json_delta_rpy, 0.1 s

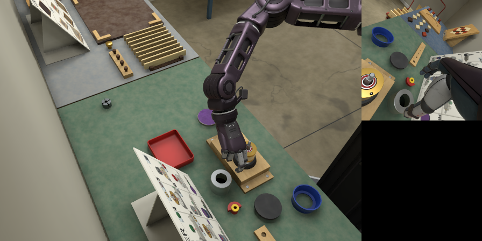R 527 -171 148, 5 0 -100, 9 100 0, 70, tips 13 -2 105, 20 80 105, 6 82 106, -8 34 55, -18 33 50. Base. Camera 873 152 861, -31 -54 -78, -87 50 0

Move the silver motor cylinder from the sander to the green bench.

{"arm": {"position": {"x": -23.7, "y": -5.6, "z": 0.7}, "rotation": {"roll": -0.1, "pitch": 0.6, "yaw": -1.9}, "grip": 0.81, "thumb": {"thumb_x": 0.1, "thumb_y": 3.9, "thumb_z": 1.2}, "index": {"index_x": -0.1, "index_y": -1.4, "index_z": 1.2}}}
